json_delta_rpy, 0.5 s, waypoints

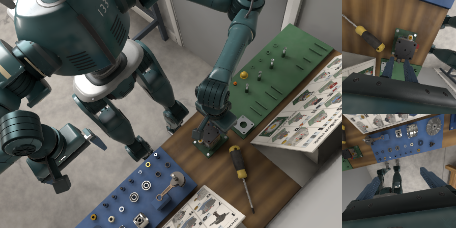R 348 -229 298, 0 0 -100, 0 -100 0, 110. L 451 100 96, 0 0 -100, -100 0 0, 26. Base. Camera 692 -94 888, -42 14 -89, 66 72 -20

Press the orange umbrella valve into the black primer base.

{"right": {"position": {"x": 0.0, "y": 0.0, "z": -0.1}}, "left": {"position": {"x": -4.3, "y": 9.7, "z": 13.4}, "rotation": {"roll": -0.1, "pitch": -0.7, "yaw": 0.0}}, "base": {"forward": -0.1, "left": 0.1, "turn_left": 0.0}}
